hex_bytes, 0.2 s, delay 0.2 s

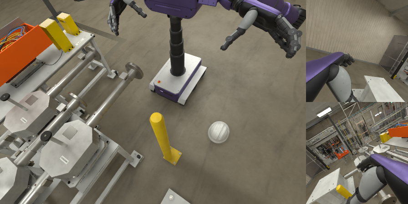R -238 576 960, 42 46 -78, -90 8 -43, 168, tips 26 -18 216, 37 182 218, 7 183 219, -22 184 213, -49 181 180. L 355 540 547, -33 50 -80, -88 15 46, 168, tips 26 43 201, 37 -207 201, 7 -207 202, -22 -208 195, -49 -203 163. Camera 1921, -13 84 52, 99 15 0

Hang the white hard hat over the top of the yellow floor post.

8008008008008008000008008008008008008008008008008008008008008008006C47E28EE7E47BA80A000800800800800800800800800800800800800800800800
